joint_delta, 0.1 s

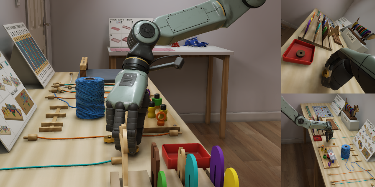R joints -30 34 41 33 -52 -60, 593 415 27, 0 0 -100, 26 97 0, 38, tips 20 27 149, 31 85 150, 8 85 150, -13 48 80. Torso joints 782. Camera 514 1228 318, 7 -97 -21, -100 -8 1

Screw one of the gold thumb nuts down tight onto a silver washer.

R500508473509516486501t500500500i501500501m500500500r500500500
